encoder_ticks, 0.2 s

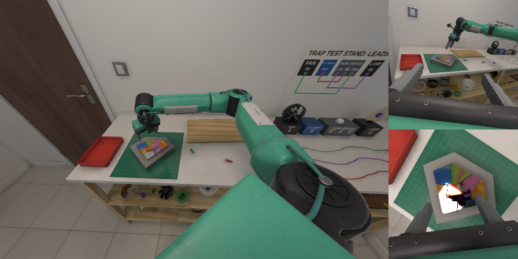R joints 84 39 -84 103 -109 82 60, 644 -154 1001, 31 6 -95, 7 -100 -4, 80. L joints -12 34 51 125 127 -87 137, 363 393 1134, 43 -90 -7, -90 -43 2, 110. Torso joints 654. Base. Head -37 41. Camera 121 -50 1453, 60 -46 -66, -61 -79 0
3000,2493,1096,3216,805,2982,2732,80,1913,2438,2629,3471,3494,1061,3601,110,654,0,0,2048,1622,2514

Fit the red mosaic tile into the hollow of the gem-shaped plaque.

3013,2527,1099,3287,766,2970,2716,80,1914,2439,2627,3470,3493,1061,3601,110,654,0,0,2048,1623,2514
